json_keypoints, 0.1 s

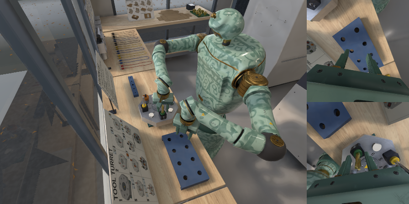R 472 87 943, 0 0 -100, 94 -35 0, 40. L 431 286 959, 1 0 -100, -71 70 -1, 52. Base. Camera 674 628 1621, -18 -66 -73, -96 29 -3
{"right": {"points": [472.1, 86.9, 1062.6, 444.2, 97.4, 942.5, 500.6, 76.5, 942.6]}, "left": {"points": [430.6, 286.6, 1079.1, 405.7, 311.6, 958.9, 456.8, 261.1, 959.3]}, "base": [0.0, 0.0, 0.000]}

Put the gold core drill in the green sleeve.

{"right": {"points": [472.6, 86.5, 1066.6, 444.6, 97.1, 946.5, 501.1, 76.1, 946.7]}, "left": {"points": [430.5, 286.5, 1079.4, 405.7, 311.5, 959.2, 456.7, 261.1, 959.6]}, "base": [0.0, 0.1, 0.000]}
